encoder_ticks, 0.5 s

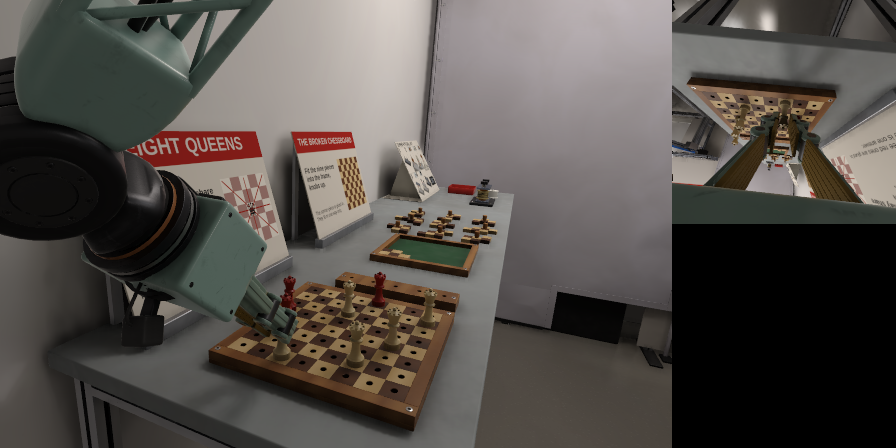R joints -14 70 66 -49 69 -43, 977 -9 929, -2 -73 -68, 100 -5 3, 19. Torso joints 266. Camera 716 395 1181, 39 -89 -24, -91 -41 4
1888,2847,2804,1487,2829,1557,19,266

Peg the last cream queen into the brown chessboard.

1889,2846,2805,1490,2827,1555,40,266
